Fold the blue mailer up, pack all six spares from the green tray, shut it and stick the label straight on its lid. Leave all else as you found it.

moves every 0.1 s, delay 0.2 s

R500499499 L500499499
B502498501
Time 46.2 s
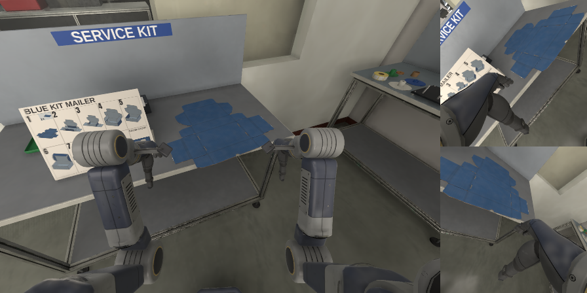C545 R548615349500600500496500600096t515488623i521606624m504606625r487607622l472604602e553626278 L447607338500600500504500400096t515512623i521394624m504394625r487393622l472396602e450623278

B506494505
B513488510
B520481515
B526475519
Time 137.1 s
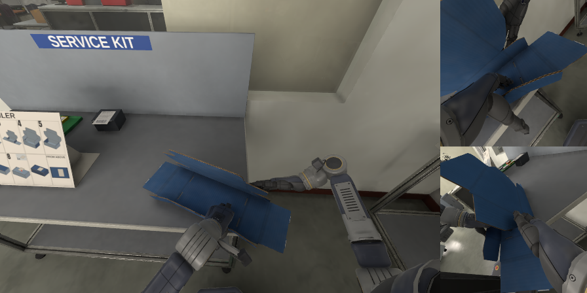C545 R538633318449551431430521568030t555603575i526643597m505654601r483644599l460623585e588621263 L502650308501600505459505409096t515512623i521394624m504392625r488394622l472396603e439633232

R496507495506498494500r499502496
R497505497504499495500r499502496
R498504499502499497500m497496504r499502495 Lm500512502
R499502500m497496505
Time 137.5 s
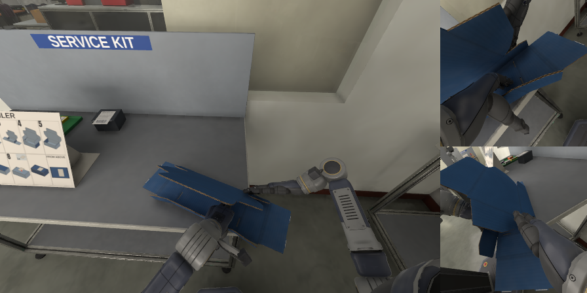C545 R537636315455563436429518568030t555603575i527643597m504653602r483643600l460623585e587623259 L502650308501600505459505409096t515512623i521394624m504392625r488394622l472396603e440632232

Rm498497504r500501497
Rr500500501
L498513496
Rm498498503 Lm500512503
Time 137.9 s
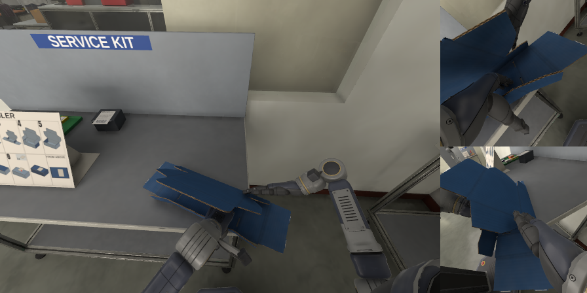C545 R537637315456564437428518567029t555603575i527643597m504652603r482645595l460623585e586623258 L502650308501600505459505409096t515512623i521394624m504393625r488394622l472396603e439633232

hold
Rm498498502
Lm500513503
Rm498498502
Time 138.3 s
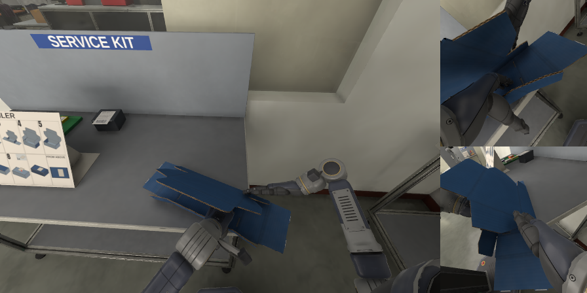C545 R537637315456564437428518568030t555603575i527643597m504653603r482645598l460623585e586623258 L502650308501600505459505409096t515512623i521394624m504393625r488394622l472396603e440633232

Rm498500500
hold
Rm498500499
Rm498500499
Rm498500498 Lm499513504
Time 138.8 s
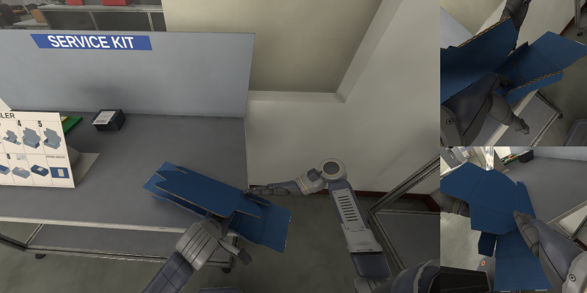C545 R537637315457564437428518568029t555603575i527643597m504651605r482645598l460623585e586623258 L502650308501600505459505409096t515512623i521394624m504393625r488394622l472396603e440633232

Rm498501497
Rm498501497
Rm498502496 Lm500513503
Rm498503495
Rm499504493 Lm500514503
Rm499504492
Rm499504492
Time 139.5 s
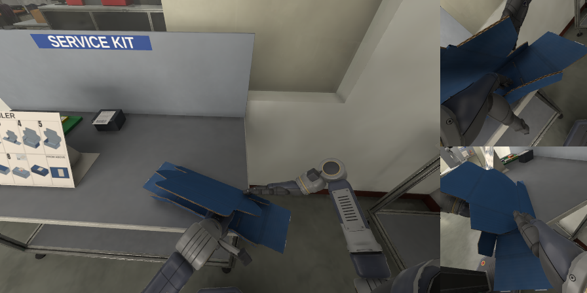C545 R537637315457564437429518568029t555603575i527643597m504652604r482645598l460623585e586623258 L502650308502600505459505409096t515512623i521394624m504393626r488394622l472396603e440633232

Rm499503493
Rm500500498 Lm500514502
Ri499500500m501495507
Rm501497507
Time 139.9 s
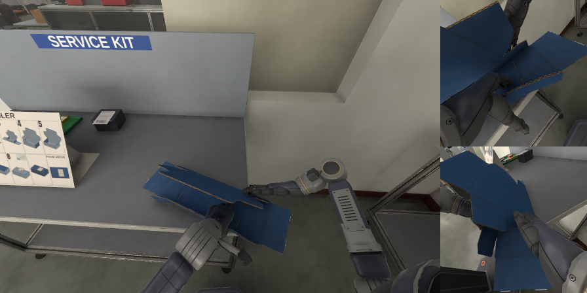C545 R537637315456564437429518568032t555603575i527644596m503657596r482645597l460623585e586623258 L502650308502600505459505409096t515512623i521394624m504393626r488394622l472396603e440633232

Rm501498505
hold
Lm500513503
Rm501497504
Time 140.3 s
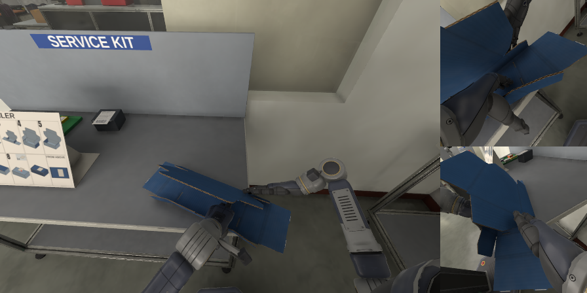C545 R537637315456564437429518568031t555603575i527644596m504656599r482645597l460623585e586623258 L502650308501600505459505409096t515512623i521394624m504394625r488394622l472396603e439633232

hold
Rm501496504
Rm501496504
hold
Rm500496505
hold
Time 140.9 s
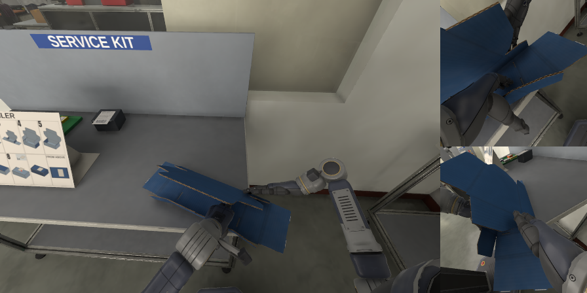C545 R537637315456564437429518568031t555603575i526644596m504655600r482645598l460623585e586623258 L502650308501600505459505409096t515512623i521394624m504394625r488394622l472396603e439633232

hold
Rm501495505
hold
hold
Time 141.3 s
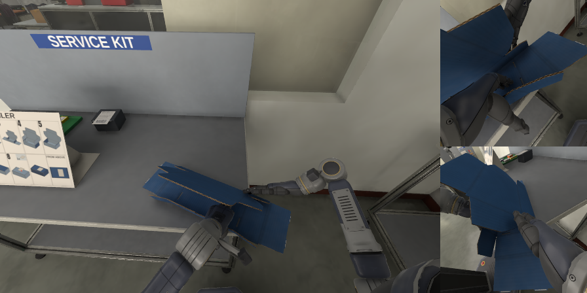C545 R537637315456564437429518568031t555603575i526644596m504654601r482645598l460623585e586623258 L502650308501600505459505409096t515512623i521394624m504394625r488394622l472396603e439633232

Rm501496505 Lm500513503
Rm501495506
hold
hold
hold
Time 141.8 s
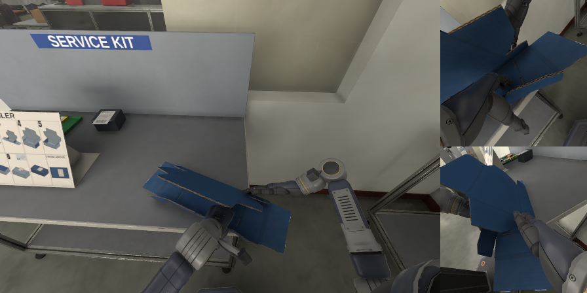C545 R537637315456564437429518568030t555603575i526644596m504654602r482645598l460623585e586623258 L502650308502600505459505409096t515512623i521394624m504394625r488394622l472396603e440633232

hold
hold
Rm501496504
hold
hold
hold
Rm500496504
hold
hold
Rm500496505
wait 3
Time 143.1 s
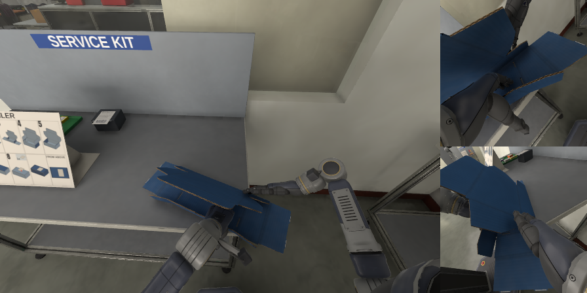C545 R537637315456564437429518568030t555603575i526644596m504653602r482645598l460623585e586623258 L502650308502600505459505409096t515512623i521394624m504394625r488394622l472396603e440633232

hold
Rm501496504
hold
hold
Rm500497503
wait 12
Rm501497503
hold
hold
Rm500497504
hold
Rm500497504
hold
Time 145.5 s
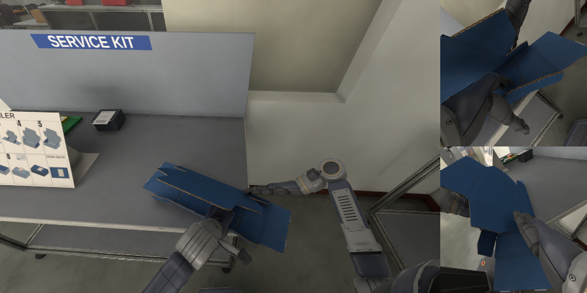C545 R537637315457564437429519568030t555603575i526644596m505653602r482645598l460623585e586623258 L502650308501600505459505409096t515512623i521394624m504394625r488394622l472396603e440633232

Rm500498503
Rm500498502
Rm500496504
Rm500498502
hold
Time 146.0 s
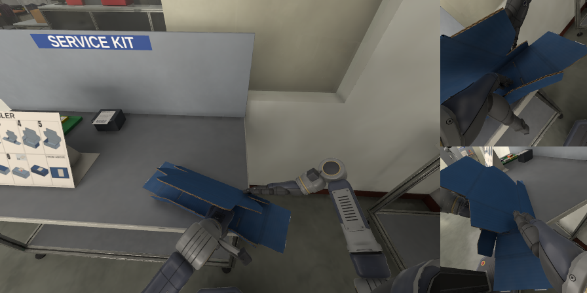C545 R537637315456564437429518568030t555603575i526644596m504653603r482645598l460623585e586623258 L502650308501600505459505409096t515512623i521394624m504393625r488394622l472396603e439633232

hold
Rm500500499
Rm500501498
Rm500501498
Rm500501497
Rm500501497
Rm500501496
hold
Rm500500496
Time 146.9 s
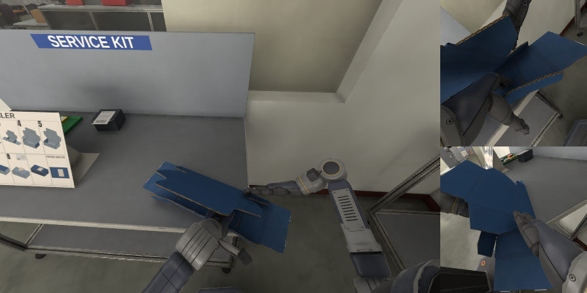C545 R537637315456564437429518568029t555603575i526644596m504652604r482645598l460623585e586623258 L502650308501600505459505409096t515512623i521394624m504393625r488394622l472396603e440633232

hold
hold
hold
Ri501499501m500499502
hold
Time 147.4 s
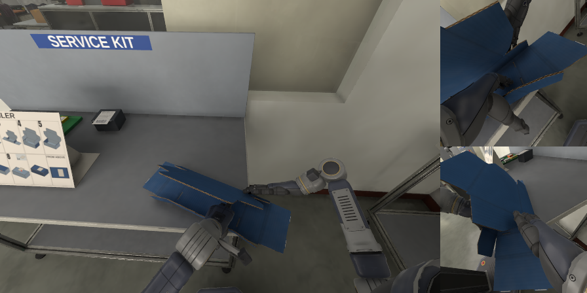C545 R537637315457564437429519568031t555603575i527644596m504654598r482645597l460623585e586623258 L502650308501600505459505409096t515512623i521394624m504393625r488394622l472396603e440633232

Rm500499503
hold
Rm500498503
Rm500498503
Rm500498504
Rm500497504
hold
Rm500497504
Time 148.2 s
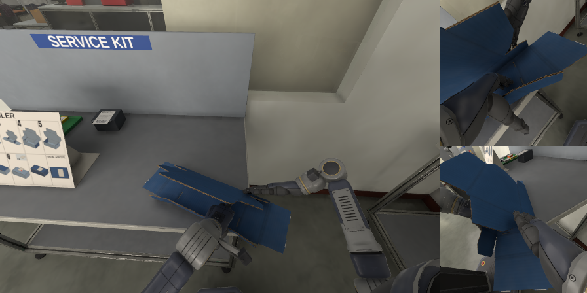C545 R537637315456564437429518568030t555603575i527643597m504655600r482645597l460623585e586623258 L502650308501600505459505409096t515512623i521394624m504393625r488394622l472396603e439633232

Rm500497504
Rm500497505
hold
Rm500497503
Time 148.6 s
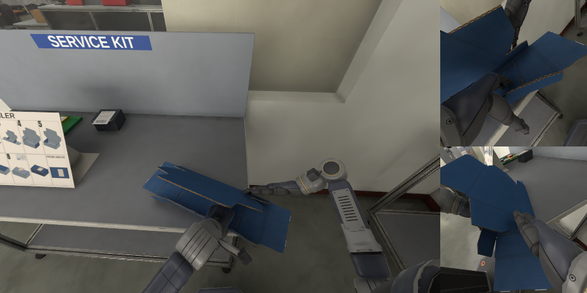C545 R537637315456564437429518568030t555603575i527643597m504654601r482645598l460623585e586623258 L502650308501600505459505409096t515512623i521394624m504393625r488394622l472396603e439633232

hold
hold
hold
hold
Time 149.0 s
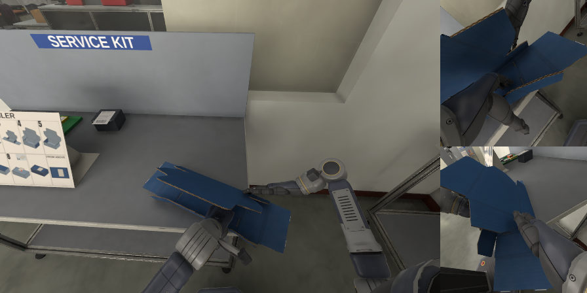C545 R537637315456564437429518568030t555603575i527643597m504653602r482645598l460623585e586623258 L502650308501600505459505409096t515512623i521394624m504393625r488394622l472396603e440633232

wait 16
R500499501498501501500
R500497502495502503500
R501495503492504504500
R502493504490504505500
R502492505489505506500
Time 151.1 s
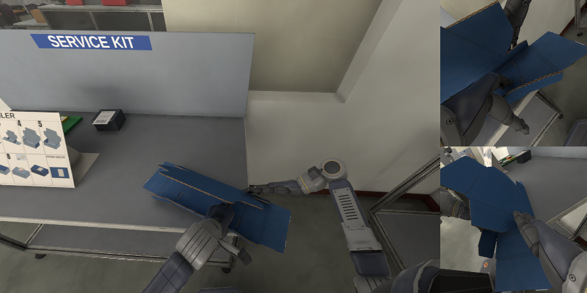C545 R537636316453560435430519569030t555603575i527643597m505653602r482645598l460623585e586623259 L502650308502600505459505409096t515512623i521394624m504393625r488394622l472396603e440633232

R502493505489505506500
R503493505488505506500
R504493505488505505500
R506494506488504505500
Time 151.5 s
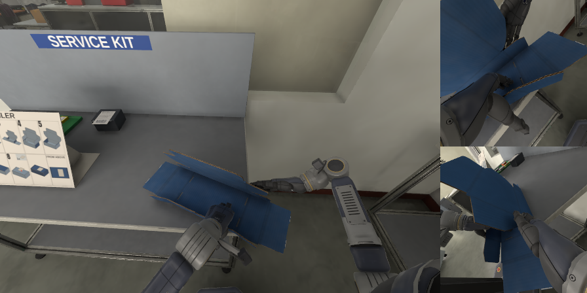C545 R538632318443544431433525571030t555603575i527643597m504653602r482645598l460623585e587622261 L502650308501600505459505409096t515512623i521394624m504394625r488394622l472396603e440633232

R507494506487504505500m500499502e508493507
R507494507486504504500e512491507
R508495507487504504500e512490506
R508495506488505504500m499496505e508493504
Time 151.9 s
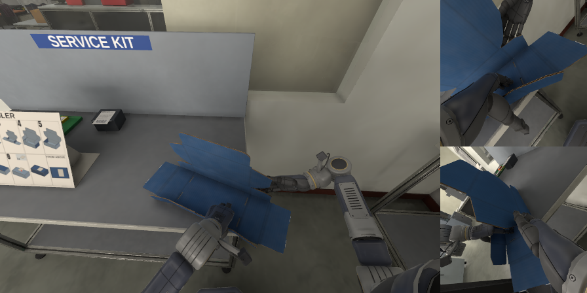C545 R541628320435525428436533569030t555603575i527643597m505653603r482645598l460623585e589620263 L502650308502600505459505409096t515512623i521394624m504394625r488394622l472396603e440633232

R508495505488506503500m499495505 Lm500514504
R506497503489508503500m499500500
R504498501491510503500m500502497
R503499500491511502500m500503496
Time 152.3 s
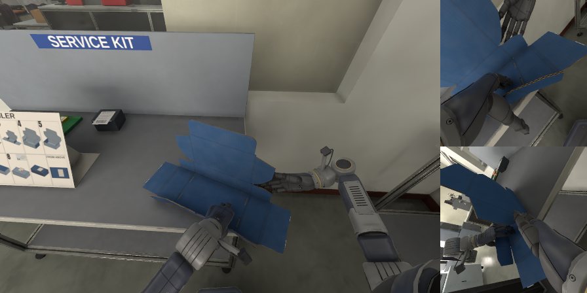C545 R544626323428508431440542568028t555603575i527643597m504650607r482645598l460623585e592618265 L502650308502600505459505409096t515512623i521394624m504394626r488394622l472396603e439633232

R504499500491511502500 Lm500513502
R504499500492511502500m500501499
R504499500492511501500
R504500499492511501500
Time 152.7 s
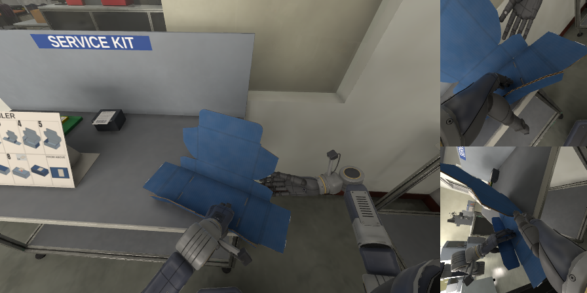C545 R546625324417496444450550571029t555603575i527643597m504653603r482645598l460623585e590621259 L502650308502600505459505409096t515512623i521394624m504394626r488394622l472396603e439633232

R504500499492511502500
R505500499494511502500
R506501498495510502500
R505501498497508502500
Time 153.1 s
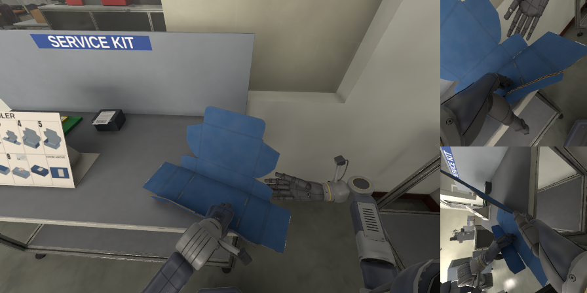C545 R547625325409488460461557572030t555603575i527643597m504654602r482645598l460623585e585624252 L502650308502600505459505409096t515512623i521394624m504394625r488394622l472396603e439633232

R504501498498506501500
R502501499499504500500
hold
Lm500513502
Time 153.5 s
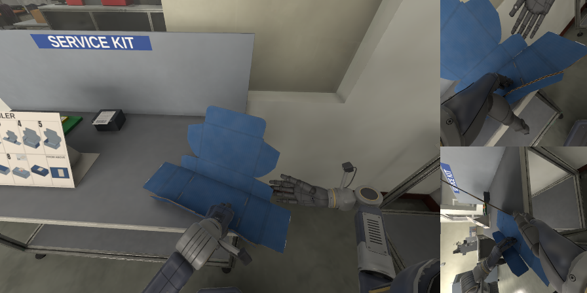C545 R550625324405485471468560574030t555603575i527643597m504654602r482645598l460623585e580627247 L502650308502600505459505409096t515512623i521394624m504394625r488394622l472396603e439633232

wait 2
R498499497501499499500
R497499493503498498500e501500496
R495499490504497497500
R494499488505496497500
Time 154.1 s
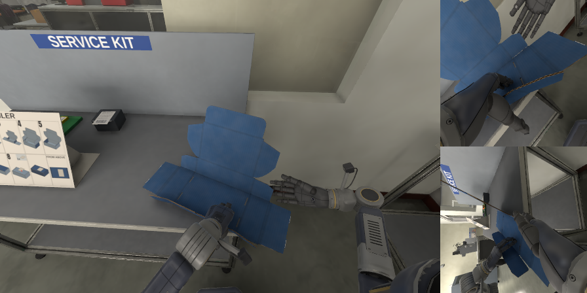C545 R550625324405486471469559574030t555603575i527643597m504654602r482645598l460623585e579627247 L502651308501600505459505409096t515512623i521394624m504394625r488394622l472396603e439633232

R493499487506496497500
R492499487506496496500
R491499487506496495500
R490499487506496495500m500500499
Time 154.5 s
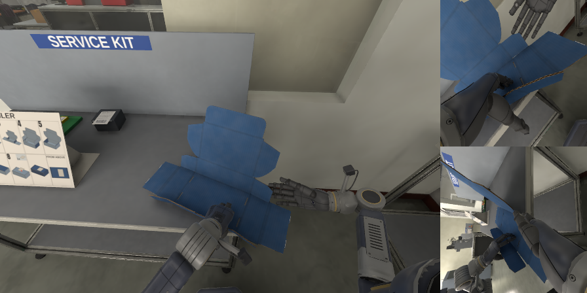C545 R548625319406492466467555577030t555603575i527643597m504654602r482645597l460623585e577628244 L502650308501600505459505409096t515512623i521394624m504394625r488394622l472396603e439633232

R488499487506496496500i499500500
R486498488505497497500m500499501 Lm500513503
R485498490504498498500
R484498492503499498500
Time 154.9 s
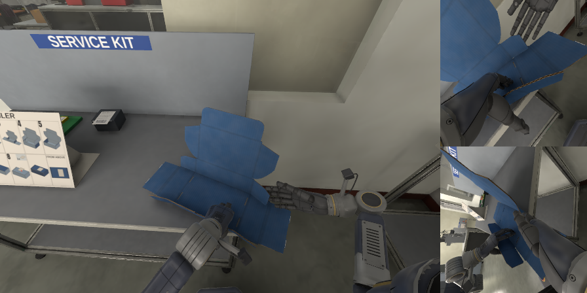C545 R544625313408502461467550580030t555603575i527643597m504655600r482645598l460623585e572630242 L502650308501600505459505409096t515512623i521394624m504394625r488394622l472396603e439633232

R483498495502500498500m501498503
R483497498501502499500
R484496501500504500500m501498503
R484496502500505501500m501499501
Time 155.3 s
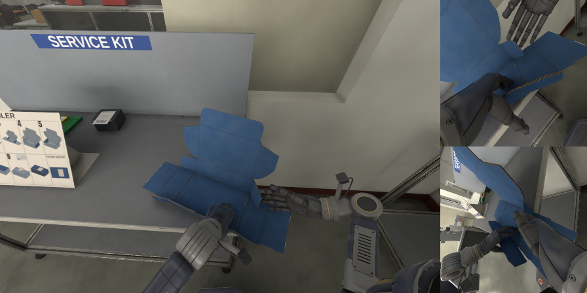C545 R537624310409508460468547582030t555603575i527643597m504655601r482645598l460623585e563632241 L502650308501600505459505409096t515512623i521394624m504393625r488394622l472396603e440633232

R484497503499505501500m501498502 Lm500513504
R484497504498506502500m502497503
R485498505499507502500m502499501e470499501
R486498506499507502500m502499501
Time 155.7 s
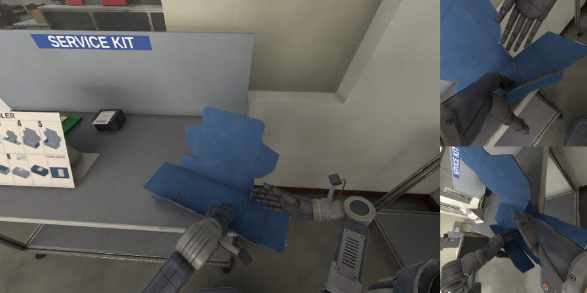C545 R530623311406507467474548584030t555603575i526643597m504654602r482645598l460623585e550633242 L502650308501600505459505409096t515512623i521394624m504393625r488394622l472396603e440633232

R485498507498507501500m501500500
R487499510498508501500
R487500510499508502500 Lm500514502
R488500511499508503500
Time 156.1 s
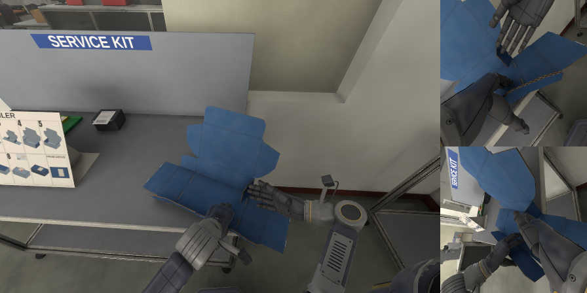C545 R524621314402504478483549585030t555603575i526643597m505653603r482645598l460623585e538632242 L502650308502600505459505409096t515512623i521394624m504393626r488394622l472396603e440633232

R489500511498508503500m500500499
R490501511498508502500
R490502512498508502500
R491502513498507503500
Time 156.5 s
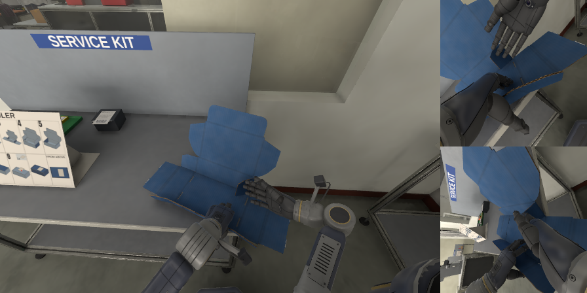C545 R519621319400500491492551586029t555603575i526643597m505653603r482645598l460623585e528630241 L502650308502600505459505409096t515512623i521394624m504393625r488394622l472396603e440633232

R493503513498506503500
R495503511499505502500m499501500
R496503509499504501500
R497502507499503501500m499500501
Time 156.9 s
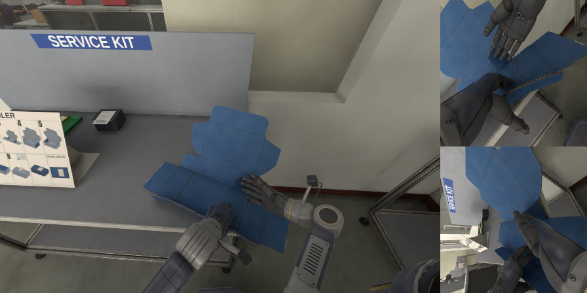C545 R515622325400496502499553585029t555603575i526643597m505653602r482645598l460623585e523628240 L502650308502600505459505409096t515512623i521394624m504393625r488394622l472396603e440633232

R498501504500502501500
Rm500500499
Rm500499500
Rm500501499
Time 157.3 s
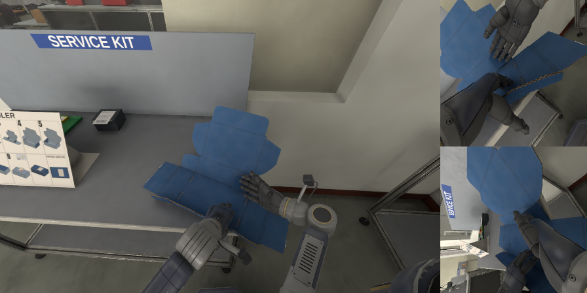C545 R514623328400494507502554584030t555603575i526643597m504653603r482645598l460623585e521627239 L502650308502600505459505409096t515512623i521394624m504393625r488394622l472396603e440633232

Rm500500499
Rm500501499 Lm499514502
hold
Rm501500500
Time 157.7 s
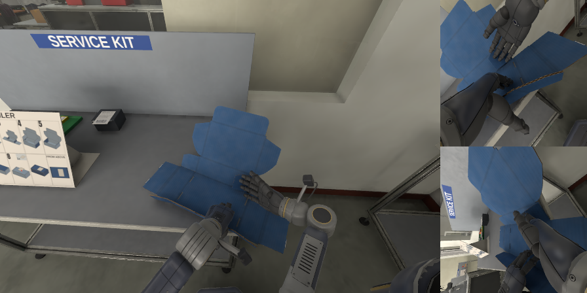C545 R514623328400494507503554584029t555603575i526643597m504653603r482645598l460623585e521627239 L502650308502600505459505409096t515512623i521394624m504393625r488394622l472396603e440633232

Rm500501499
Lm500515503
R500501501m500501499
R501501501m500501498
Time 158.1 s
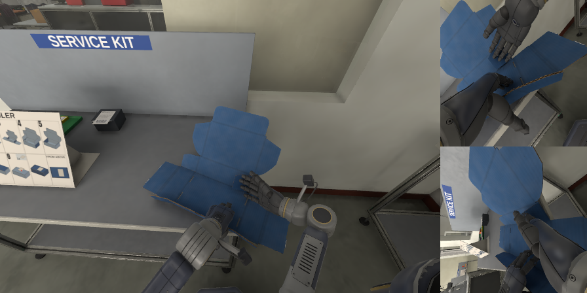C545 R514623328400494507503554584029t555603575i526643597m504652603r482645598l460623585e521627239 L503650308502600505458505409096t515512623i521394624m504393625r488394622l472396603e440633232

Rm500502498 L498514496
Rm500501499
Lm500515504
Rm500501499
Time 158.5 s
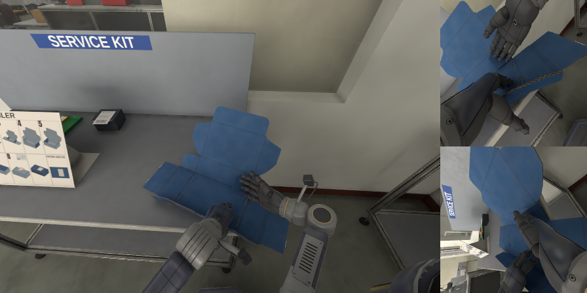C545 R515623328400494507502554584030t555603575i526643597m504653602r482645598l460623585e522628239 L503650308502600505458505409096t515512623i521394624m504393625r488394622l472396603e440633232

Re507502495
Re516505490
Re519505489 Lm499514503
Re518505490
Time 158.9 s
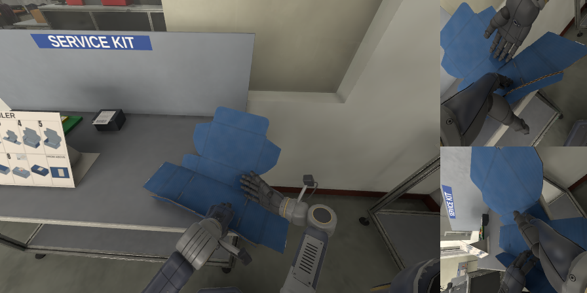C545 R515623328400494507503554584030t555603575i526643597m504654602r482645598l460623585e523628239 L503650308502600505459505409096t515512623i521394624m504394625r488394622l472396603e440633232

Re517504491
Re516503493
Re514502494 Lm500514503
Re513502494
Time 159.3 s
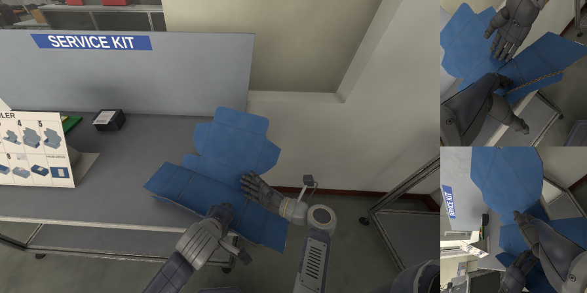C545 R514623328400494507502554584030t555603575i526643597m505654602r482645598l460623585e531630234 L503650308502600505459505409096t515512623i521394624m504394625r488394622l472396603e440633232

Re512502495
Rm499500500e511501496
Re511501496
Re510501496
